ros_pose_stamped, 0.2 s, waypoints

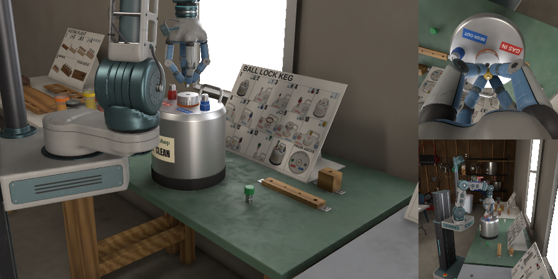R 383 125 292, 0 0 -100, 19 98 0, 13, tips 0 -16 157, 16 0 157, 0 16 157, -16 0 157. Base. Camera -64 -1020 554, 39 86 -34, 91 -41 1
pose: {position: {x: 0.3830, y: 0.1246, z: 0.2925}, orientation: {x: -0.096, y: -0.995, z: 0.000, w: 0.002}}
gripper: {position: 0.0134}
thumb: {thumb_x: 0.0000, thumb_y: -0.0162, thumb_z: 0.1568}
index: {index_x: 0.0162, index_y: 0.0000, index_z: 0.1571}
middle: {middle_x: 0.0000, middle_y: 0.0162, middle_z: 0.1569}
ring: {ring_x: -0.0165, ring_y: 0.0000, ring_z: 0.1571}
base: {forward: 0.0000, left: 0.0000, turn_left: 0.000}

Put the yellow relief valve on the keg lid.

pose: {position: {x: 0.3834, y: 0.1246, z: 0.2924}, orientation: {x: -0.096, y: -0.995, z: 0.000, w: 0.002}}
gripper: {position: 0.0006}
thumb: {thumb_x: 0.0000, thumb_y: -0.0074, thumb_z: 0.1525}
index: {index_x: 0.0012, index_y: 0.0000, index_z: 0.1491}
middle: {middle_x: 0.0000, middle_y: 0.0022, middle_z: 0.1495}
ring: {ring_x: -0.0024, ring_y: 0.0000, ring_z: 0.1497}
